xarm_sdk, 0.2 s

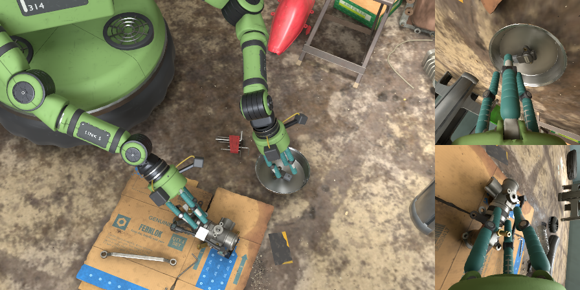R 617 213 93, 68 47 -56, 46 32 83, 26. L 532 472 74, 33 31 -89, -65 -61 -45, 36. Camera 1145 95 1264, -52 16 -84, 28 96 1
right.set_servo_cartesian([616.9, 212.9, 92.8, 124.2, 0.2, 124.8])
right.set_gripper_position(220)
left.set_servo_cartesian([531.9, 471.9, 73.9, -153.2, -0.1, -46.8])
left.set_gripper_position(301)

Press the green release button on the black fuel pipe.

right.set_servo_cartesian([614.9, 209.9, 81.7, 125.6, -0.1, 124.3])
right.set_gripper_position(188)
left.set_servo_cartesian([562.7, 430.7, 99.9, -152.7, -0.2, -51.3])
left.set_gripper_position(276)
